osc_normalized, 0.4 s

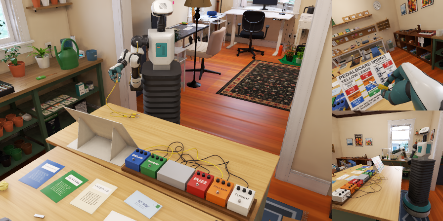R 461 -298 336, 78 23 -59, 32 -95 5, 2, tips 16 34 125, 16 57 126, 7 45 64, -10 42 57, -22 42 52. Base. Camera 2188 3 1051, -88 1 -48, 1 100 0

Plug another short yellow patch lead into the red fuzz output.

[0.093, 0.016, 0.402, 0.097, -0.194, -0.223, 1.00, -0.007, -0.024, 0.004, -0.006, 0.020, 0.006, 0.000, 0.000, 0.000, 0.000, 0.000, 0.000, 0.000, 0.000, 0.000, 0.000, 0.000, 0.000]
